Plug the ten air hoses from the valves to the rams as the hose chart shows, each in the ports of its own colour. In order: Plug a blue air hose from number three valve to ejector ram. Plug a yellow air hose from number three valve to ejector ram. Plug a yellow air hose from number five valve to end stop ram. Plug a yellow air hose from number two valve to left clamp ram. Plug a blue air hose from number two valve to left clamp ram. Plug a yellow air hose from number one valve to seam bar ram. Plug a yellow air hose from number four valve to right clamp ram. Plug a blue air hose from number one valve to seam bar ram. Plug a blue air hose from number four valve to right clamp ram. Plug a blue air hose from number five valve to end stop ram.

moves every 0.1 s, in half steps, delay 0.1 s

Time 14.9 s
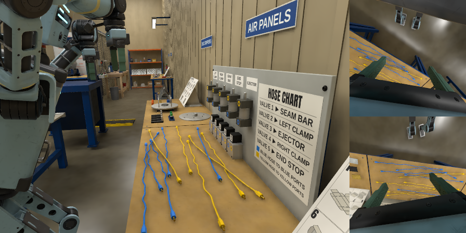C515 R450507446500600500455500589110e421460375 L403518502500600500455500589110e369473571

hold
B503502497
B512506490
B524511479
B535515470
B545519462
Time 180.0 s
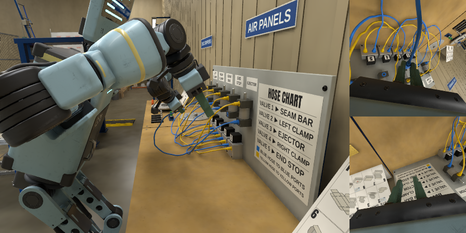C515 R523534391549585520490482598028e444514330 L510558498545560566462446575013e475487528

L582514511516530511500
L590518513518530511500
L594520514516528511500
L594522512514524509500
L578516509510516504500
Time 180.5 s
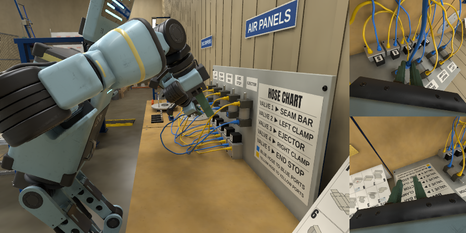C515 R523534391549585520490482598028e444514330 L534562501556555562488432572013e478494528

L558512506504508502500
L540508504500504500500
L528506501500502500500
L518504499
L512502498
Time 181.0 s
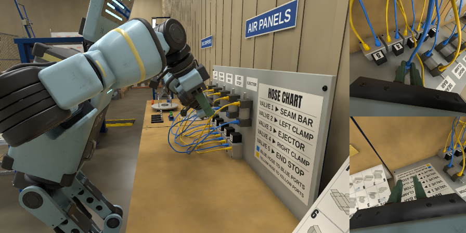C515 R523534391549585520490482598028e444514330 L546565502558554560493429570013e479498527

L506502500
hold
hold
hold
L512500498500500502500
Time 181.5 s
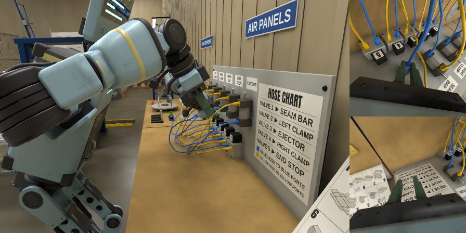C515 R523534391549585520490482598028e444514330 L548565502559554560493429570013e480499527

L526502499
L530502501500498502500
L530502501500498504500
L524502501e506522502
L518502501e506520506
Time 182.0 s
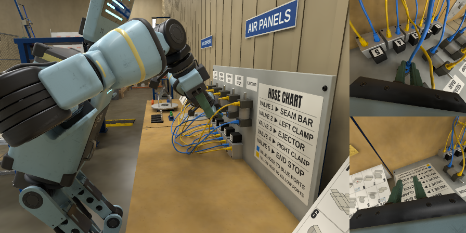C515 R523534391548585520490482598028e444514330 L555566502556556561495429570013e481503525

L516500503e506516506
L516498503e504514504
hold
hold
hold
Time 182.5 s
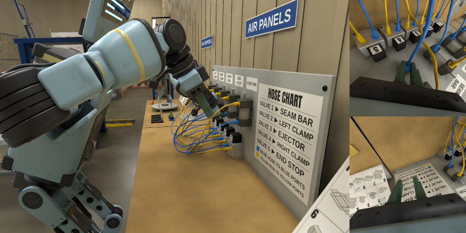C515 R522534391549585520490482598028e444515330 L557566503556556561494429570013e482506525

hold
L512500500
L518500501
L520500501
L522500501
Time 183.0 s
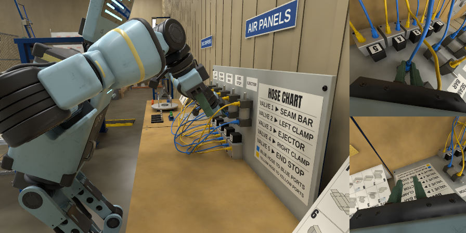C515 R522534391549585520490482598028e444515330 L559566503555556561494429570013e482508524

L524502503
L522500503
hold
L520500503498504496500
hold
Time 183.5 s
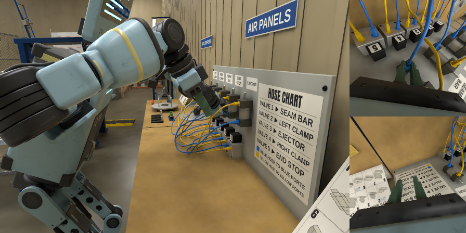C515 R522534391549585520490482598028e444515330 L560566503555557561494429570013e482508524

hold
L508500500
L496500500
L494500500
hold
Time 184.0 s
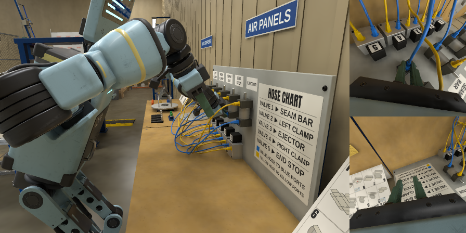C515 R523534391548585520490482598028e444515330 L560566503557556560494429571013e482507525

hold
hold
L498500498
L498500498500498502515
hold
hold
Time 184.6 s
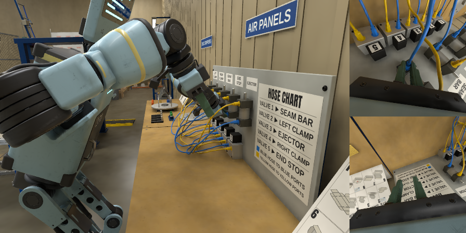C515 R523534391549585520490482598028e444515330 L559566503557556560494430571023e482507525

hold
L498498498
L486488487
L471474475
L451458468
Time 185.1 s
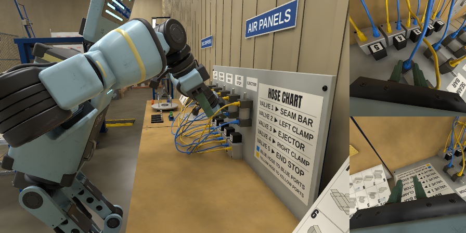C515 R523534391548585520490482598028e444515330 L556563500557556560494430571028e481505524

L433450469
L421450475
L415452481496500500500
L414454491492500500500
L414456497490498500500
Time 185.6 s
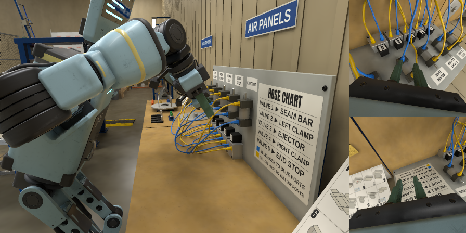C515 R523534391548585520490482598028e444515330 L535550494557557558495432573028e476491528

L410460497484498499500
L406466494476498499500
L410470499472496499500
L418474501470496499500
L432482501472498499500
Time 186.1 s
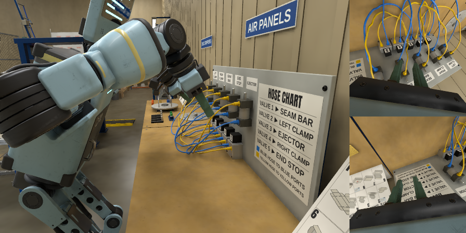C515 R522534391549585520490482598028e444515330 L512541493558567546492449585028e470481541

L450488502478498499500
L474494501488498500500
hold
hold
hold
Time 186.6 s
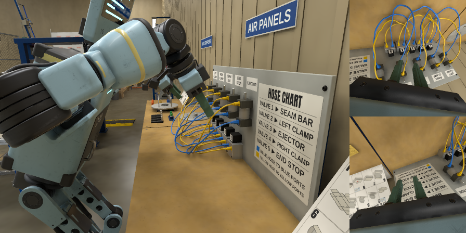C515 R523534391548585520490482598028e444515330 L505539493558571539491458590028e469480546

hold
hold
hold
hold
hold
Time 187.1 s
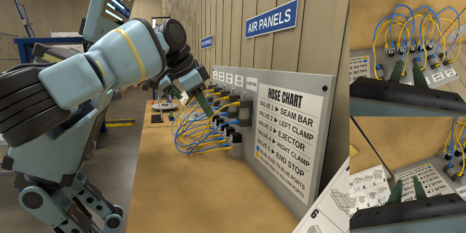C515 R523534391549585520490482598028e444515330 L505539493558571539491458590028e469480546

hold
hold
